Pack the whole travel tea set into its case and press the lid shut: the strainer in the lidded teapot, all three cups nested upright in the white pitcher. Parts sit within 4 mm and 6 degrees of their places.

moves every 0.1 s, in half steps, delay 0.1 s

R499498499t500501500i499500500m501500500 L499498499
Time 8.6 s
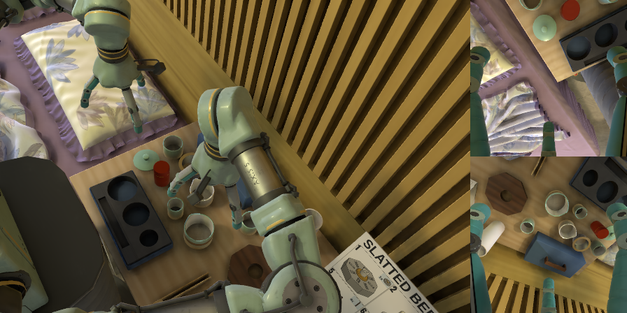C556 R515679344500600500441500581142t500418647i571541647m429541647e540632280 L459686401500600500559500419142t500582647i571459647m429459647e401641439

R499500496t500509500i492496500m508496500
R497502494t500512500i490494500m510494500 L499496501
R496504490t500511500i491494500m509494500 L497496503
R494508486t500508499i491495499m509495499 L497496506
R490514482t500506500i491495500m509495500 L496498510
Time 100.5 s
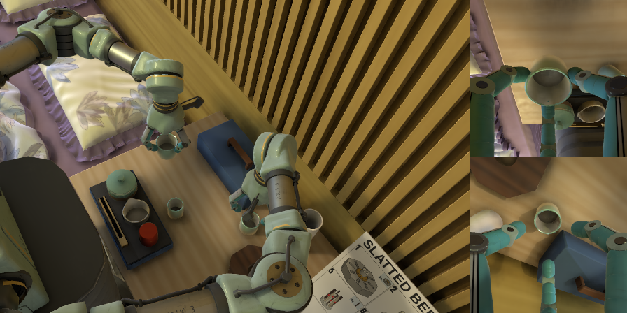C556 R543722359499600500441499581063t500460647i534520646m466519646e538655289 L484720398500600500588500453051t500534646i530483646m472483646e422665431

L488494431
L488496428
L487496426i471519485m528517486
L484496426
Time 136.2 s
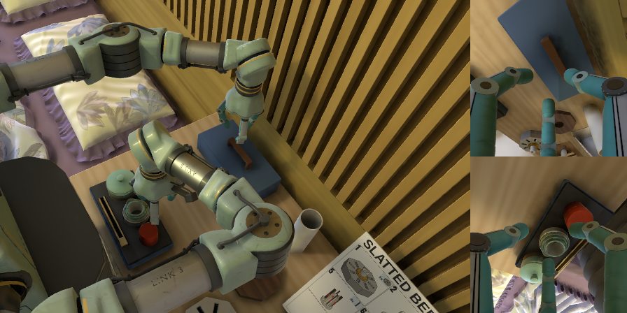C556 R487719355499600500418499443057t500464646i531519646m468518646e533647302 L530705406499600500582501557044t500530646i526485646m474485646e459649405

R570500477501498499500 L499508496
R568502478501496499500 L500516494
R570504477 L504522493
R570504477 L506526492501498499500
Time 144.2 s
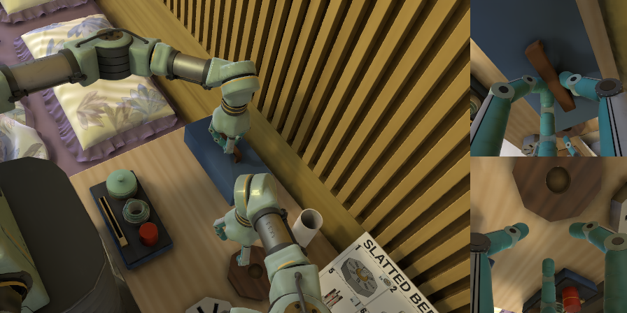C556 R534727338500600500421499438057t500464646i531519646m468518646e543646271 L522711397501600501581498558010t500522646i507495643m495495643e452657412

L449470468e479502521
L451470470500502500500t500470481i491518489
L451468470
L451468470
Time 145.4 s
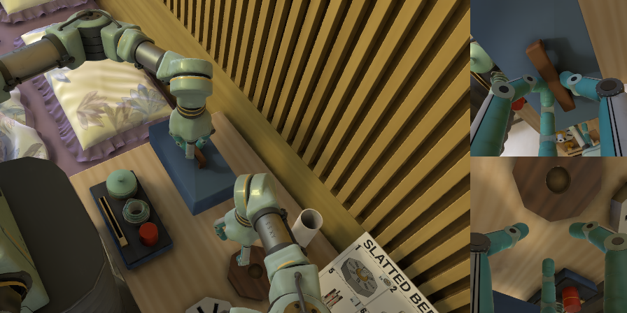C556 R534727338500600500421499438057t500464646i531519646m468518646e542646271 L499699382502600502582497557010t500523646i508496643m495496643e442654422

L447484466e487492510
L445488464500500500500e489502508
L445492464e491506506
L447494463
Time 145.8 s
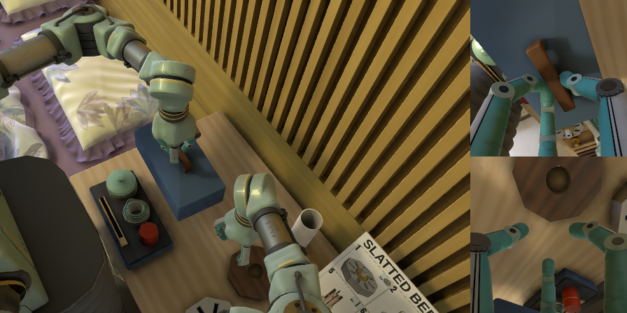C556 R534727338500600500421499438057t500464646i531519646m468518646e542645271 L492698377502600503582496557010t500523646i508496643m495496643e440653423

L447496463501500499500
L447496463
L448496464
L445496464
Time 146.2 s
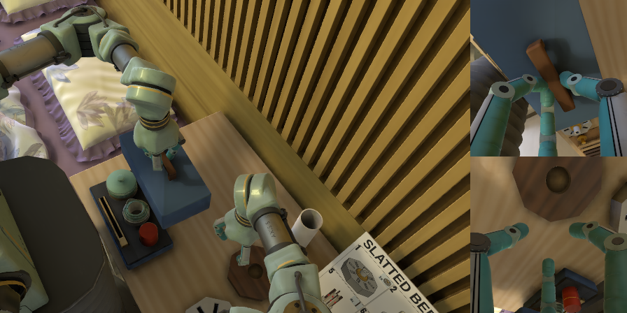C556 R534727338500600500421499438057t500464646i531519646m468518646e542645271 L482698371503600503582495557010t500523646i508496643m495496643e439655423

L445498464
L447498463e503496500
L448498464
L452496466
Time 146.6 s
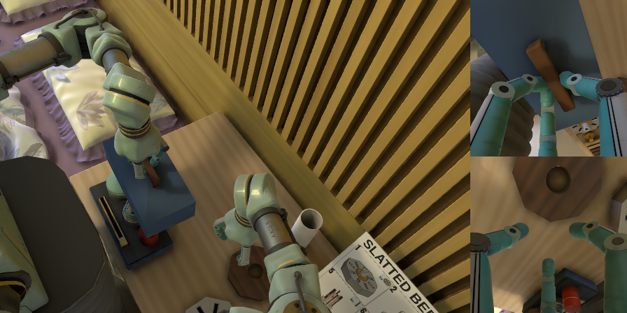C556 R534727338500600500421499438057t500464646i531519646m468518646e542646271 L474698365503600503582495557010t500523646i508496643m495496643e440655423

L452496468501500499500
L456498473
L459504476
L468510481
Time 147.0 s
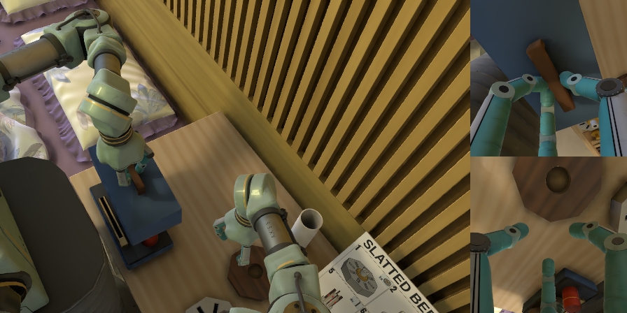C556 R534727338500600500421499438057t500464646i531519646m468518646e543646271 L467698360504600504582494557010t500523646i508496643m495496643e442656422

L476514484
L485516490
L492516494
L496512499
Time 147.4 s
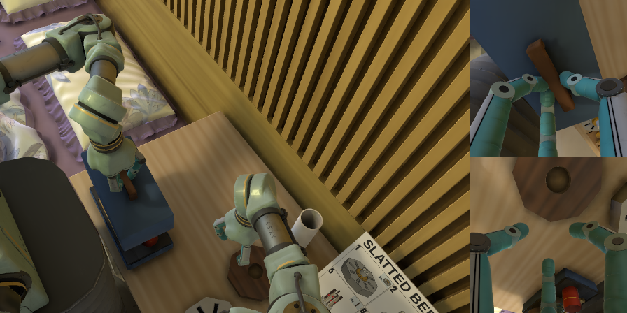C556 R534727338500600500421499438057t500464646i531519646m468518646e542646271 L464701358504600504582494557010t500523646i508496643m495496643e442658421

hold
L497502500
hold
hold
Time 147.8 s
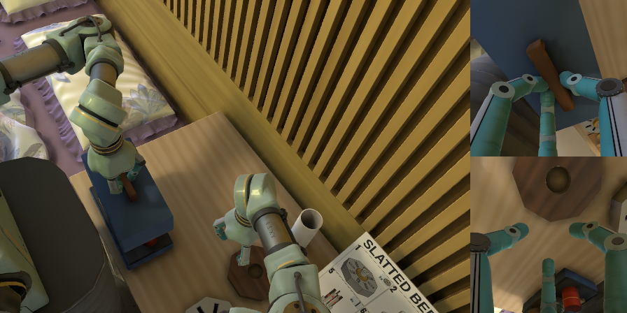C556 R534727338500600500421499438057t500464646i531519646m468518646e542646271 L464702358504600504582495557010t500523646i508496643m495496643e442659421

hold
hold
hold
L499498499
L500498500
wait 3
L497500497
L497506497
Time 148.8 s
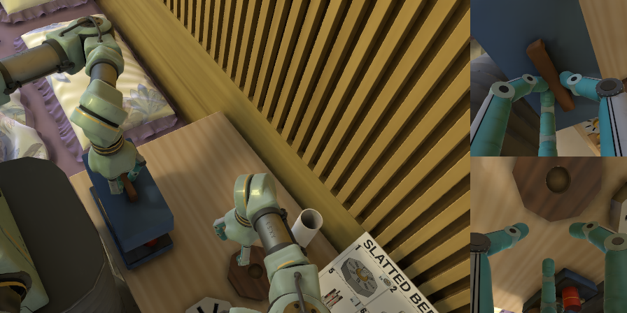C556 R534727338500600500421499438057t500464646i531519646m468518646e542646271 L464702359504600504582495557010t500523646i508496643m495496643e442659421

L496512496e497502500
L494516497500498500500e496496501
L493518496
L493520496500496500500
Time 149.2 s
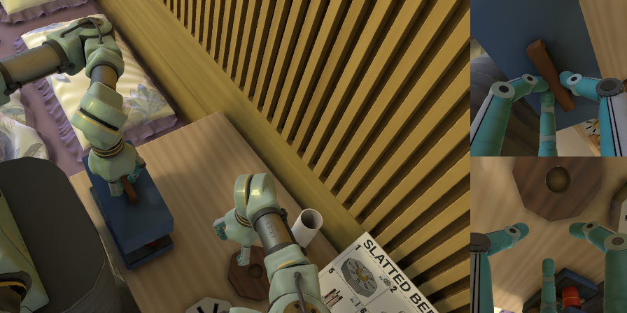C556 R534727338500600500421499438057t500464646i531519646m468518646e542646271 L464705358504600504582495557010t500523646i508496643m495496643e442659421

L493518496
L494514497
L494508497
L496508499
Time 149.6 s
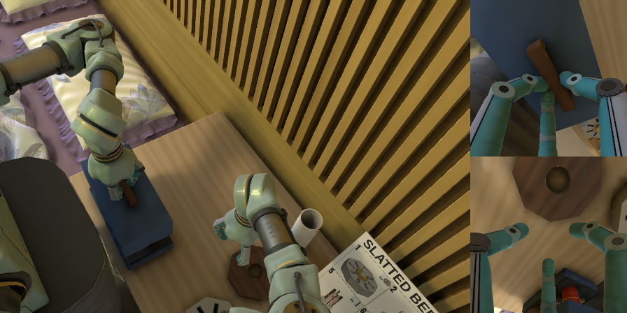C556 R534727338500600500421499438057t500464646i531519646m468518646e542646271 L463708358503600504581495558010t500523646i508496643m495496643e441661421

L496510499
L497514500
L499516499
L499518499
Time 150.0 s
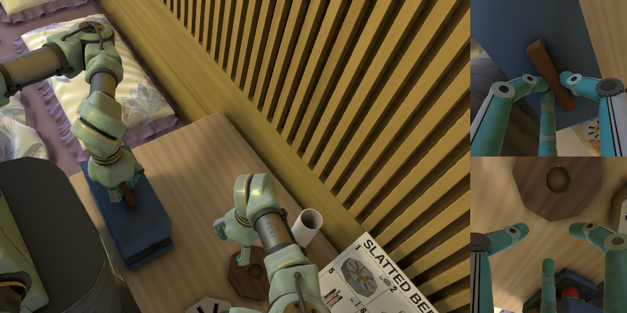C556 R534727338500600500421499438057t500464646i531519646m468518646e542646271 L463710358503600504581495558010t500523646i508496643m495496643e441663421

L497520497
L497520497
L499520499
L499518499
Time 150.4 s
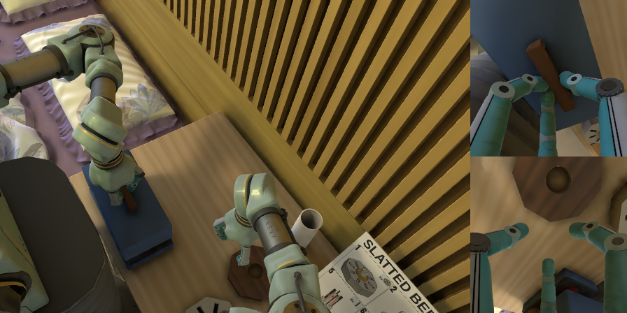C556 R534727338500600500421499438057t500464646i531519646m468518646e542646271 L463714357503600504581495558010t500523646i508496643m495496643e440666420

L499516499
L499510499
hold
hold
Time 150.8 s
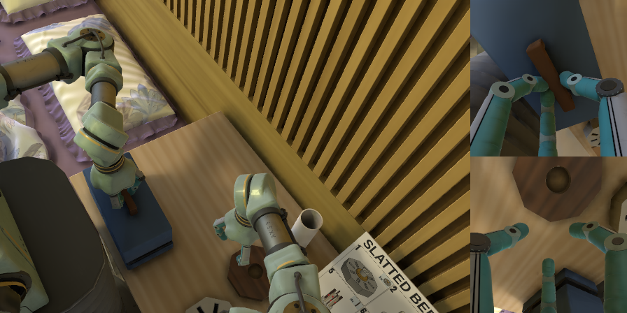C556 R534727338500600500421499438057t500464646i531519646m468518646e542646271 L463717357503600504581495558010t500523646i508496643m495496643e440667420

hold
L499500499
L499502499
L501504499500498500500
L501506499
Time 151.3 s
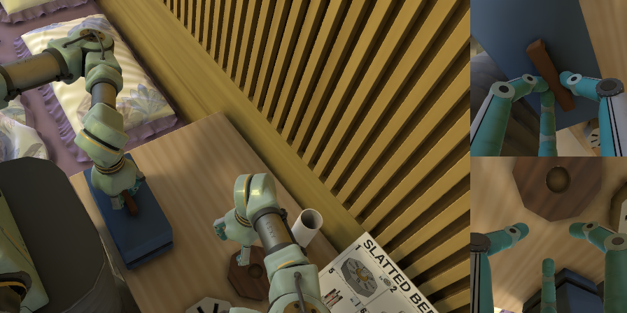C556 R534727338500600500421499438057t500464646i531519646m468518646e542646271 L464717357504600504581495558010t500523646i508496643m495496643e440668420

L501506499
L500506497
hold
hold
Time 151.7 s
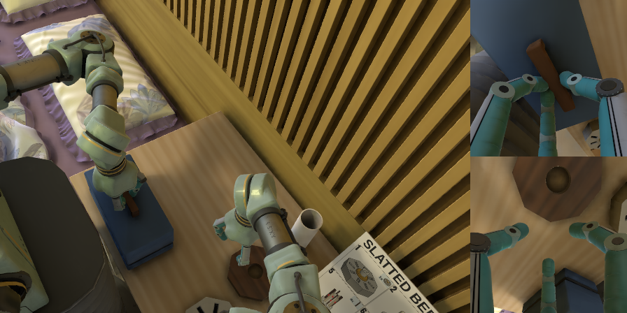C556 R534727338500600500421499438057t500464646i531519646m468518646e542646271 L464719357503600504580495559010t500523646i508496643m495496643e440669420

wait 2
L497498500
hold
L496498501
L494498500501500501500
L496500499
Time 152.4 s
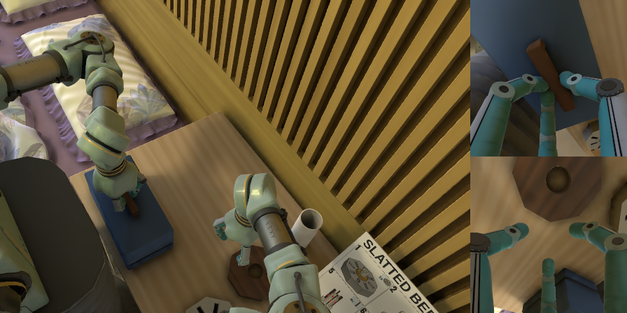C556 R534727338500600500421499438057t500464646i531519646m468518646e542646271 L464719357503600504581495559010t500523646i508496643m495496643e439669420

hold
L499502499
L499502499
L499502499
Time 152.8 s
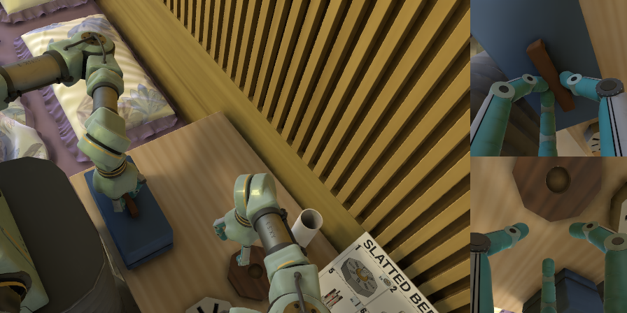C556 R534727338500600500421499438057t500464646i531519646m468518646e542646271 L464720357503600505581495559010t500523646i508496643m495496643e440669420

L497502500
hold
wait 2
L497500500
hold
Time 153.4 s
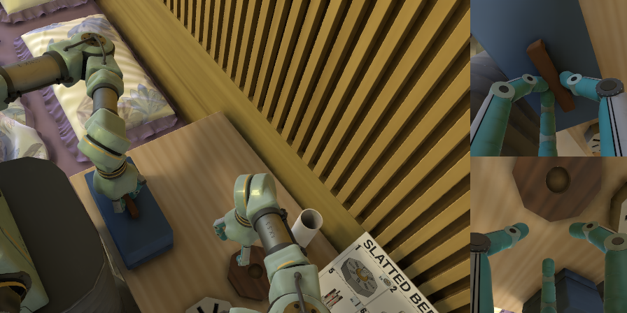C556 R534727338500600500421499438057t500464646i531519646m468518646e542646271 L464720357503600505581495559010t500523646i508496643m495496643e439669420

L497504500
L497504500
L497506500
L497508500
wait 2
Lt500475487i492511494m509513492
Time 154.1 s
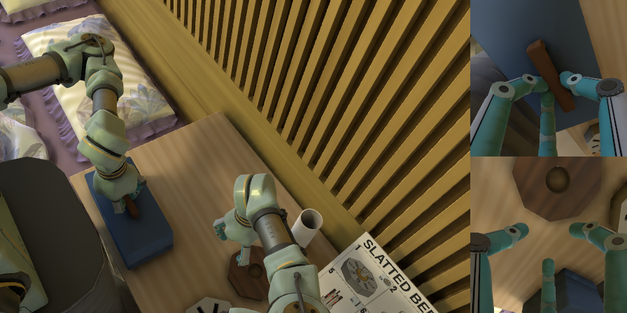C556 R534727338500600500421499438057t500464646i531519646m468518646e542646271 L464721357503600505580495559010t500523646i508496643m495495643e439670420

Lt500491496i498505498m502505498
Lt500501500i501500500m499500500
Lt500502500i502500500m498499500
R497496500 Lt500503500i503499500m497499500
Lt500503500i504499500m496499500
Lt500513500i518490502m478489502
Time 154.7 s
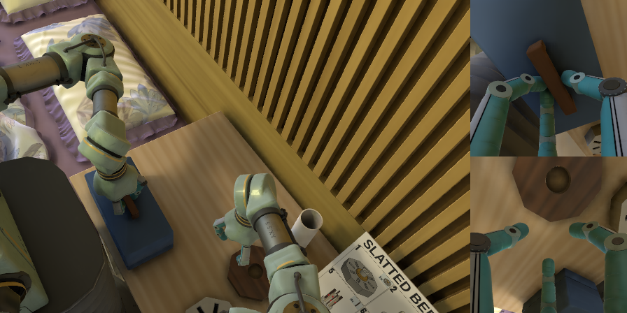C556 R534727338500600500421499438057t500464646i531519646m468518646e542646271 L464722357503600505581495559017t500527646i510494643m493494643e439670420

Li524486503m477489503
Lt500507501i518489503
Lt500500501i508495501
Li502499501m496498501
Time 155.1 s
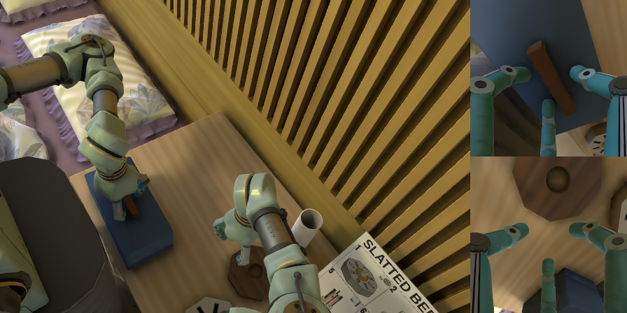C556 R534727338500600500421499438057t500464646i531519646m468518646e542646271 L464722357503600505581495559055t500537647i531482646m471483646e439670420

hold
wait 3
L499500501499502501500
L500504503496504501500
L503506503494504503500
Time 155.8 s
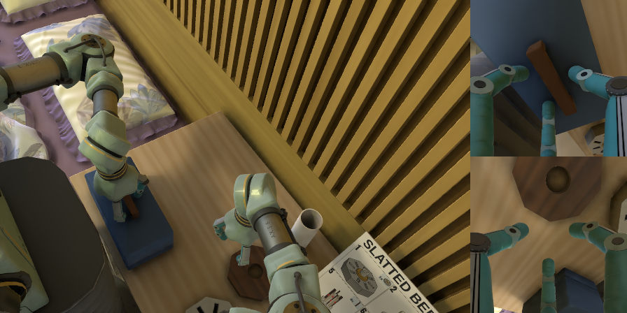C556 R534727338500600500421499438057t500464646i531519646m468518646e542646271 L464722357502600504581496558056t500536647i531482647m469482647e439671420

L503508503494506503500
L503508503494506503500
L503506503
L501504501497502503500
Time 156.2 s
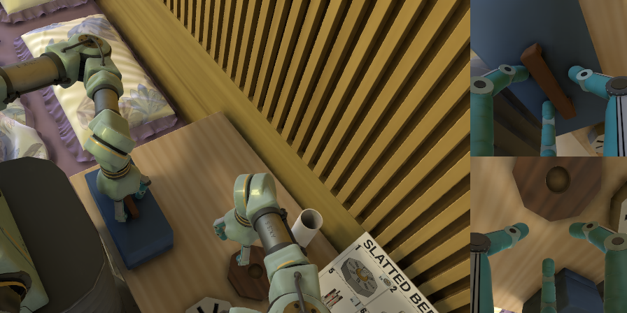C556 R534727338500600500421499438057t500464646i531519646m468518646e542646271 L465724358501600501583499556056t500536647i531482647m469482647e437672421

L500504500499502501500
L499506501m499500500
L497510500
L497512500
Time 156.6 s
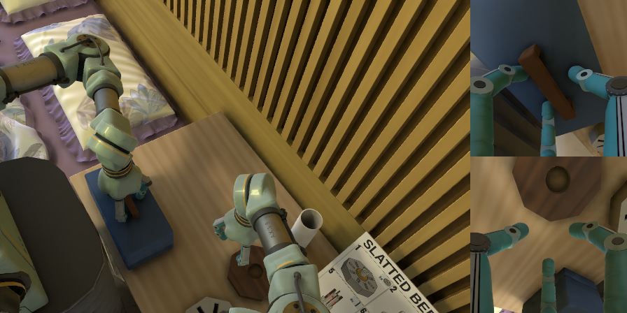C556 R534727338500600500421500438057t500464646i531519646m468518646e542646271 L465724358500600500583500555056t500536647i531482646m469482646e436672421

L497516500
L497518500
L497520500
L497522500m499501501
hold
L499524499i499501502
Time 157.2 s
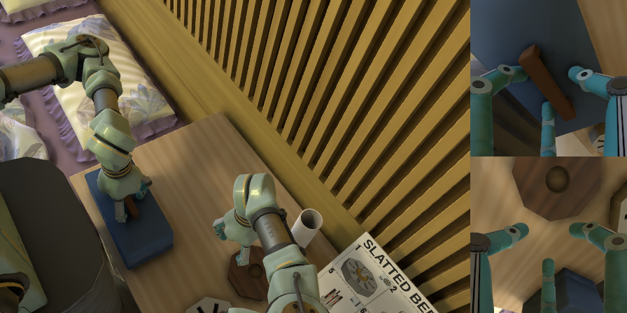C556 R534727338500600500421500438057t500464646i531519646m468518646e542646272 L465724358500600500583500555056t500536646i531482646m469482646e436672421

hold
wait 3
L497520500m498501502
L497516500
L497512500
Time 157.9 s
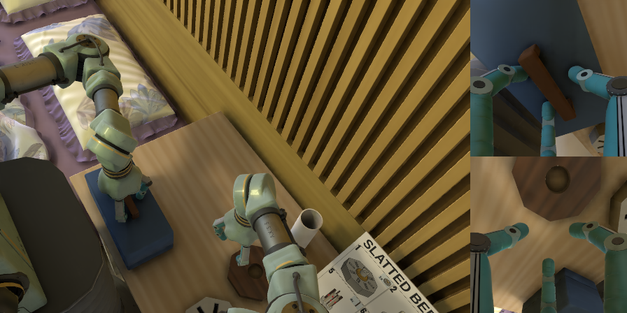C556 R534727338500600500421500438057t500464646i531519646m468518646e542646272 L465724358500600500583500555056t500536647i531482646m469482646e436672421

L499506501m498501502
L499498501
L499492501
L497486500i500501501
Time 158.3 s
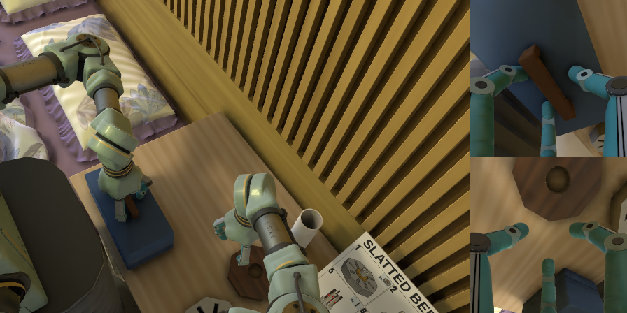C556 R534727338500600500421499438057t500464646i531519646m468518646e542646271 L465724358499600500583501555056t500536647i530482647m469482647e436672421

L497482497
L496480496i500500499m501500499
L496484496
L496488499
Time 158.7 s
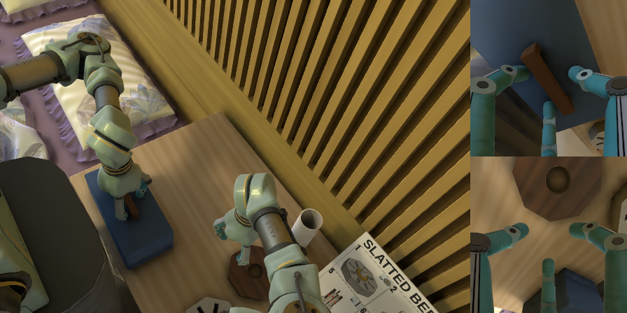C556 R534727338500600500421499438057t500464646i531519646m468518646e543645271 L465721358500600500583500555056t500536647i530483647m468483647e437670421

hold
L497496500
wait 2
Lt500494500i495503500m505502500
hold
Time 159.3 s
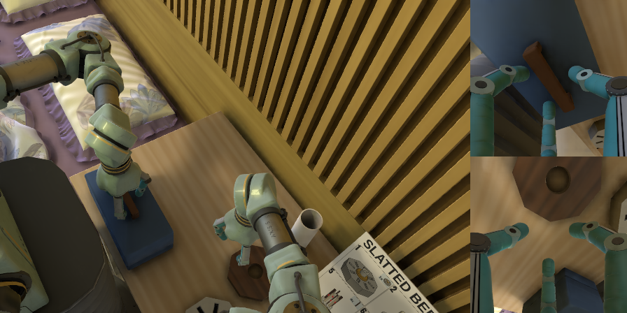C556 R534727338500600500421499438057t500464646i531519646m468518646e542645271 L465720358500600500583500555056t500536647i531483647m469483647e437670421

Lt500494500m505502500
Lt500494500i495503500m505503500
Lt500494500i495503500m505503500
Lt500494500m505503500
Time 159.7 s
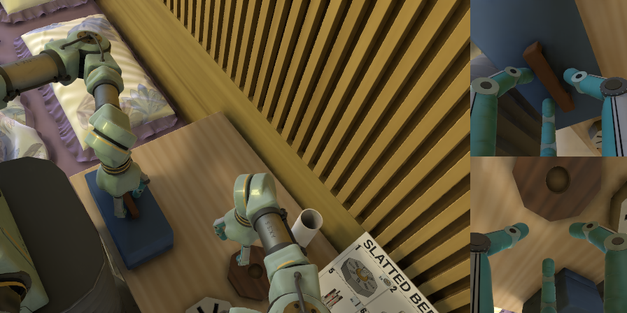C556 R534727338500600500421499438057t500464646i531519646m468518646e542646271 L464720358500600500583500555041t500528647i525486647m475485647e437670421

Lt500494500i495503500m505503500
Lt500494500i495503500m505503500
Lt500497500i495503500m505503500
Lt500500499i495503500m505503500
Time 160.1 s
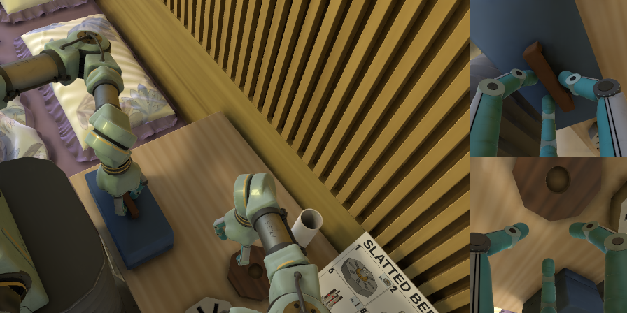C556 R534727338500600500421499438057t500464646i531519646m468518646e542646271 L465720358500600500583500555028t500522647i519489647m481489647e437670421

Li495503500m505503500
Li495503499m506503499
Li494503499m501501499
Li494503499
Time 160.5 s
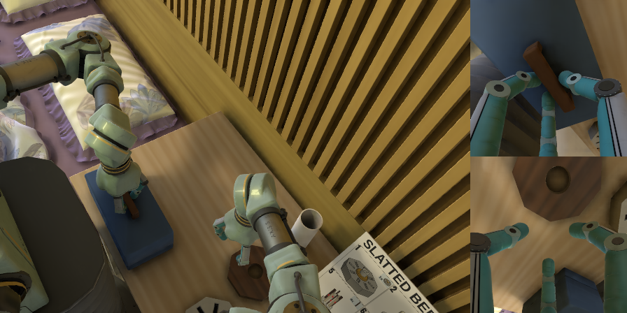C556 R534727338500600500421499438057t500464646i531519646m468518646e542645271 L464721358500600500583500555022t500523647i515491647m486491647e437670421

Li495503500
Li495504500m499500500
Li494505499
Li493505499
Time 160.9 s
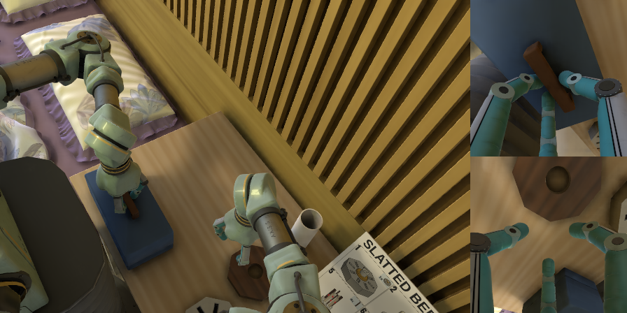C556 R534727338500600500421499438057t500464646i531519646m468518646e542646271 L464721358500600500583500555021t500523647i511492648m485491647e437670421

Li494505498m500501500
Lt500489496i485511490m513508493
Lt500479490i474517478m525514484
Lt500472484i468522468m531518475
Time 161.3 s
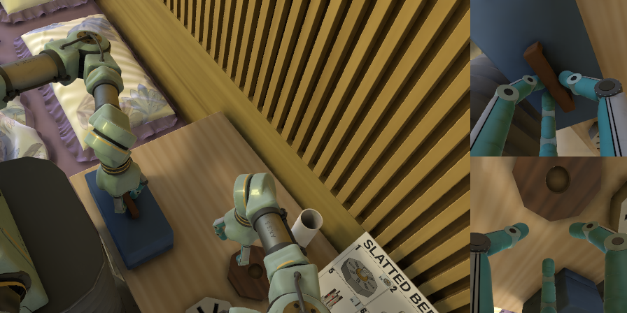C556 R534727338500600500421499438057t500464646i531519646m468518646e542646271 L464721358500600500583500555014t500522646i506493647m489492645e437670421

Li473521473m523517481
Lt500472484i473522473
Li474522474
hold
Li474523474m521517483
hold
hold
Lm520518482
Li475524473
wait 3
L499494499i476524474m519518483
hold
L499492499
hold
Li476525475m518518484
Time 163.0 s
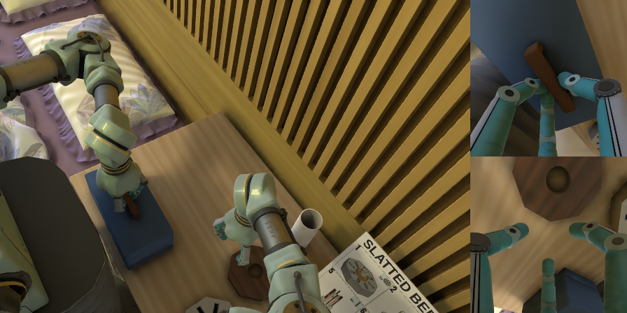C556 R534727338500600500421499438057t500464646i531519646m468518646e542646271 L464721358500600500583500555010t500521646i504494646m492493644e437670421

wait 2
L499496499t500485493i486512489m510509493
L499498499t500499500i500500499m501500500
L499500499t500501500i501499500m499499500
Lt500503500i502499500m498499500
Lt500503499i502500499m497499499
Lt500508500i511496499m489496501
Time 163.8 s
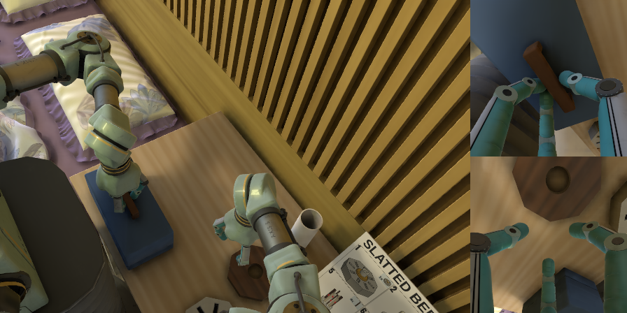C556 R534727338500600500421499438057t500464646i531519646m468518646e542646271 L464721357500600500583500555016t500525646i506491646m491491644e437670421

Lt500516500i527489499m478491502
L497498500t500522501i538483498m473487502
Lt500515500i524489500m481490501
Lt500505500i510495501
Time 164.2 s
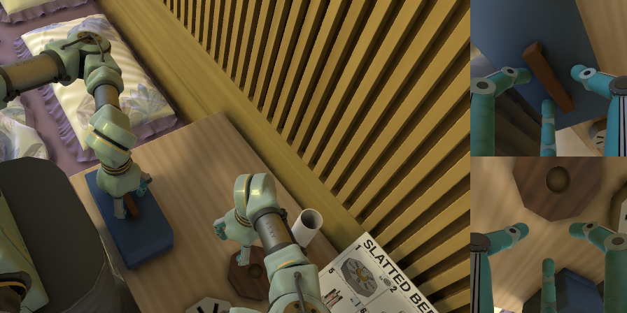C556 R534727338500600500421499438057t500464646i531519646m468518646e542646271 L465721358500600500583500555069t500545647i537478645m466480646e437670421

Lt500498500
Li498501501m499500501
Li499501500
hold
hold
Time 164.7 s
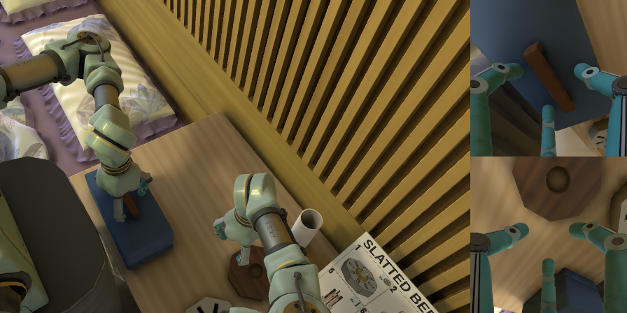C556 R534727338500600500421499438057t500464646i531519646m468518646e542646271 L464721358500600500583500555070t500543647i537478647m463479647e437670421

hold
L499492499
L497484497
L497468497
L496452499
L496440501
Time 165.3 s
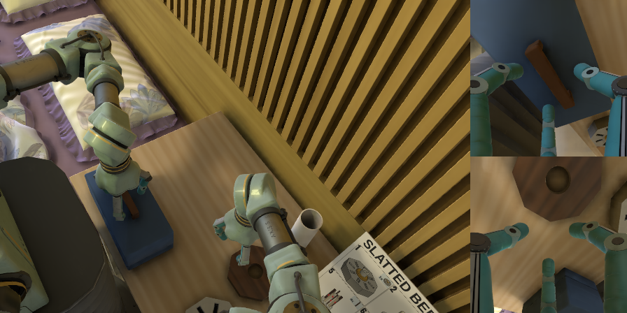C556 R534727338500600500421499438057t500464646i531519646m468518646e542646271 L464717357500600500583500555070t500543647i537478647m463479647e438668421

L494434506
L493434515
L487438527
L484444538
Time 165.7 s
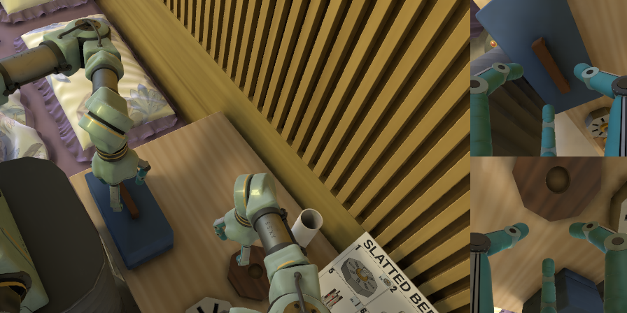C556 R534727338500600500421499438057t500464646i531519646m468518646e542646271 L464707359500600500583500555070t500543647i537478647m463479647e438660423

L481450546
L481456549
L481458552
L481462549e446476531
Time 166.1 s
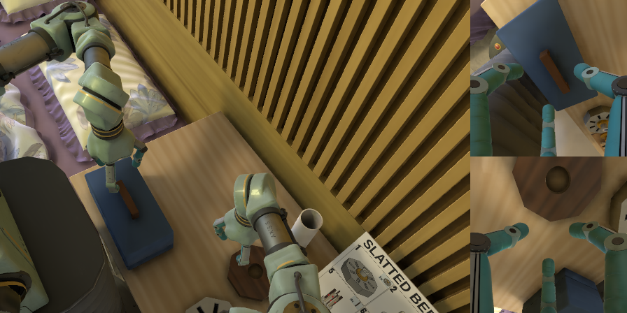C556 R534727338500600500421499438057t500464646i531519646m468518646e542646271 L461700367500600500583500555070t500543647i537478647m463479647e430654429

L483464545
L485472537
L488480525
hold
